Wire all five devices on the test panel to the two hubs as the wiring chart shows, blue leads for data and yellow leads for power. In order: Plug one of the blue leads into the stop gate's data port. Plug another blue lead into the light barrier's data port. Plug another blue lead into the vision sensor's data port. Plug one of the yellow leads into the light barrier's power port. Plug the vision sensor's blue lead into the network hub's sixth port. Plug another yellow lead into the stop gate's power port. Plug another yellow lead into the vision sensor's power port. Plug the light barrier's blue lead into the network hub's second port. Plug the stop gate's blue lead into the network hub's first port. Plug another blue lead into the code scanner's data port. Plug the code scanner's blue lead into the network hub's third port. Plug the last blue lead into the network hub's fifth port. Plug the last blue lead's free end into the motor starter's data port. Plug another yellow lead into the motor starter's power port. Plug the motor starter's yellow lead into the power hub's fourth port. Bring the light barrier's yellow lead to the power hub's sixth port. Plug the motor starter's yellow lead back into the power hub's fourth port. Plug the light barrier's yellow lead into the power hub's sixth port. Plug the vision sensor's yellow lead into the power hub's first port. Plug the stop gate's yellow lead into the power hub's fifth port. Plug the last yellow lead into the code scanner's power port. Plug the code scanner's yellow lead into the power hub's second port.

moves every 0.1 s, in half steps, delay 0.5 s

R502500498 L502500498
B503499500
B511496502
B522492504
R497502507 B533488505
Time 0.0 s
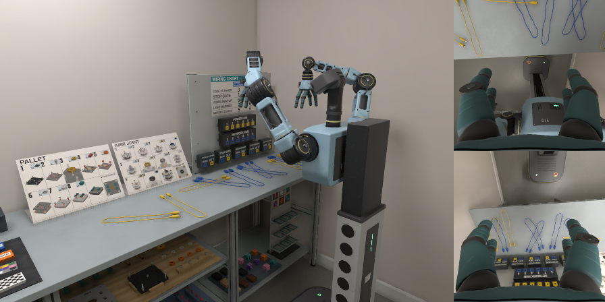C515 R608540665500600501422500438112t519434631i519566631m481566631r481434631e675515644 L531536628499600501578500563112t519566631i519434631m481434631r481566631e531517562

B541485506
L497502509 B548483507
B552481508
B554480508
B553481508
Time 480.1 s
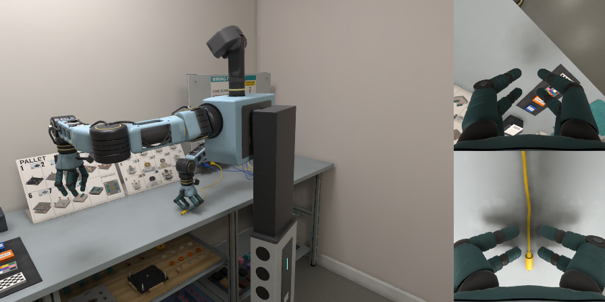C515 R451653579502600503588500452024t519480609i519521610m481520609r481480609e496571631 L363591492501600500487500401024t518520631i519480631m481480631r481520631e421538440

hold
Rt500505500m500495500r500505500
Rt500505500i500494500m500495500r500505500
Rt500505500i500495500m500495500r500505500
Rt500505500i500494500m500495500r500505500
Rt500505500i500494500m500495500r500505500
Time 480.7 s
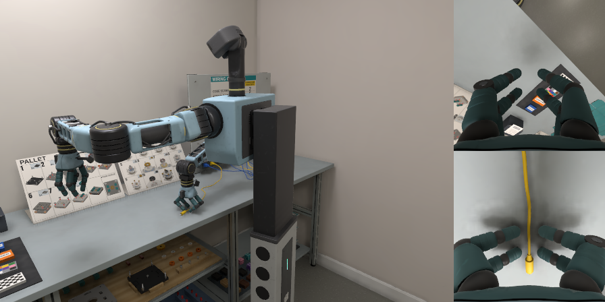C515 R451654579501600503588500452019t519482609i519518610m481518609r481482609e496572630 L364591493501600500487500401024t518520631i519480631m481480631r481520631e421538440

Rt500505500i500495500m500495500r500505500
R502500500t500505500i500495500m500495500r500505500
R502502500t500505500i500494500m500495500r500505500
Rt500505499i500494499m500494499r500506499
Rt500503499i500497498m500498499r500502499
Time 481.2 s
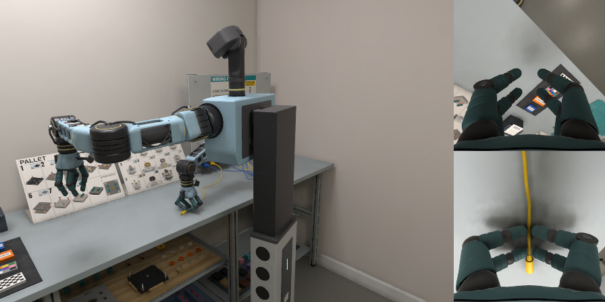C515 R451654579501600503588500452004t519490609i519510610m481511609r481489609e496572630 L364591493501600500487500401024t518520631i519480631m481480631r481520631e421538440

Rt500505496i500493494m500494495r500506495
Rt500507494i500489491m500490492r500510492
Rt500509492i500486488m500487490r500513490
hold
hold
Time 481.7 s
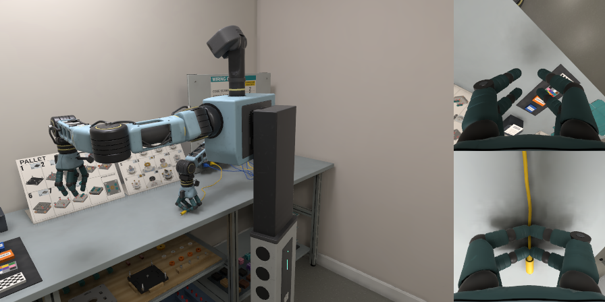C515 R451653579501600502588500452000t519495611i519506612m481507611r481493611e496572630 L364591493501600500487500401024t518520631i519480631m481480631r481520631e421538440

hold
R507478509502502500500
R511456520502506500500
R520428537500518500500t500507494i500488491m500490492r500511492
R526412551500532500500t500508493i500487489m500489491r500512491
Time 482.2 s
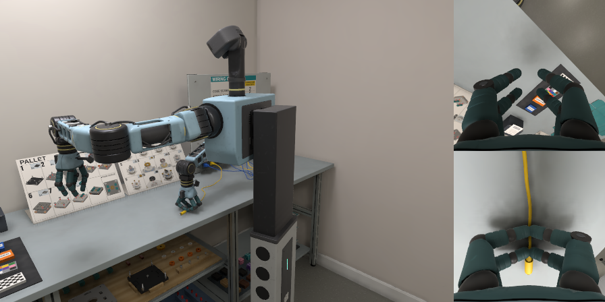C515 R451654579501600502588500452000t519495610i519506611m481506609r481494610e496572630 L364591493501600500487500401024t518520631i519480631m481480631r481520631e421538440

R532402562500550500500m500488490r500512490
R535400569500562500500
R533406570500570500500
R529412568498572500500
R526420563498570500500
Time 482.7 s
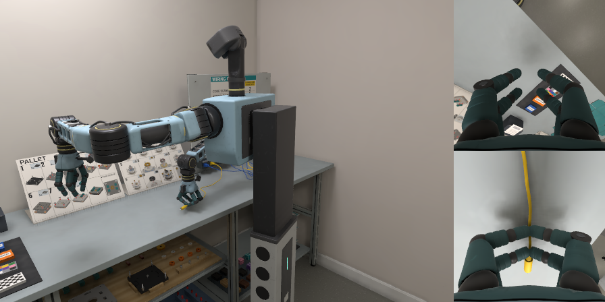C515 R453646583501600503585501447000t519495610i519506611m481506610r481494610e498569634 L363591492501600500487500401024t518520631i519480631m481480631r481520631e421538440

R521428557498564502500
R516438550500558502500
R513448543500550502500
R510458535500542500500
R508468527500532500500
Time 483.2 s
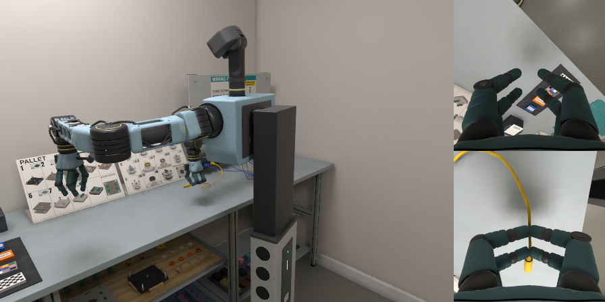C515 R459626596501600501553501415000t519495610i519506611m481506610r481494610e511561646 L364591493501600500487500401024t518520631i519480631m481480631r481520631e421538440

R507480517500520500500t500507494i500488491m500490492r500511492
Rt500505496i500491494m500493495r500508495
Rt500505497i500492495m500494496r500506496
hold
Ri500492494r500507495
